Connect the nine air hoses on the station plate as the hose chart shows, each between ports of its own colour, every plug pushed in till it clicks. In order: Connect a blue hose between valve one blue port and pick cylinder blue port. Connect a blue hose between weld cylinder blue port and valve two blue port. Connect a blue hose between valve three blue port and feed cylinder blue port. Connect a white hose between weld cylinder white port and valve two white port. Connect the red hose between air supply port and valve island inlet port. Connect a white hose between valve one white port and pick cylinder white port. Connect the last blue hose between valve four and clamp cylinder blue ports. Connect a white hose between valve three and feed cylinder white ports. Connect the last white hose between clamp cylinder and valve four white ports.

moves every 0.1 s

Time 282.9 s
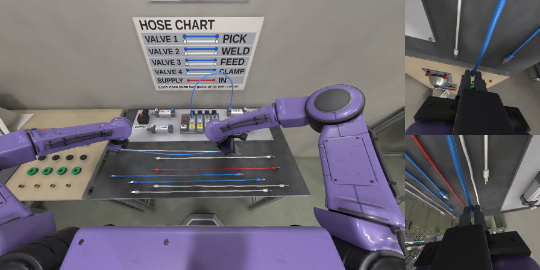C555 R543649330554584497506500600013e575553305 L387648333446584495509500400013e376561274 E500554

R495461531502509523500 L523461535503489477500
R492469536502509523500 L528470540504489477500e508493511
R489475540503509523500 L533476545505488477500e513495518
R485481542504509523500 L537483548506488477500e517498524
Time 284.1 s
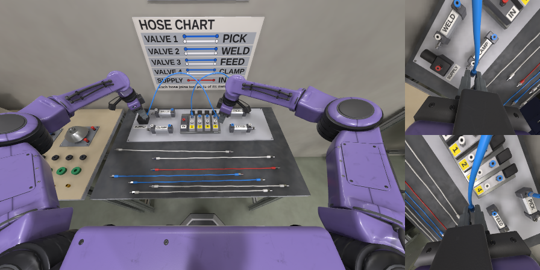C555 R522634370482598506538501593013e584561303 L423634379518598508548499412013e394563295 E500554

R460510541510511521500 L542510552513486481500
R461511538511511520500e486526506 L540512550514486482500
R462511535512511520500e488527505 L538513546514486482500e515517508
R464512531512511519500e493518502 L534514542515486483500e516525509
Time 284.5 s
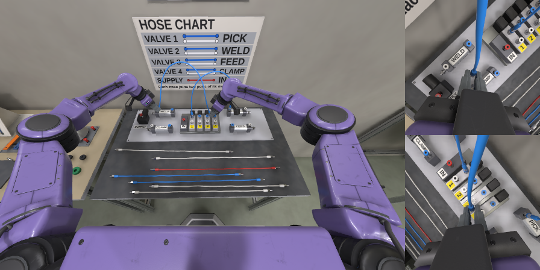C555 R509637383462590520549501587013e579569306 L437637396535590525560499420013e403570300 E500554

R467512528512511519500e492524502 L531514537515486484500e512524504
R470514525512511518500 L527515532515486485500
R473515521512511517500 L522515528515486486500
R478515516511509514500 L518516522513488489500
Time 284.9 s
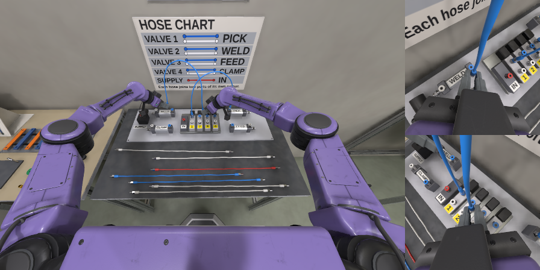C555 R500641392449578536559501581013e576577306 L446642407544577545572499430013e407578302 E500554

R483513510508506511500 L513514516510491492500
R489509505505504506500 L507510509
hold
R497503500501501501500 L501503500501499499500
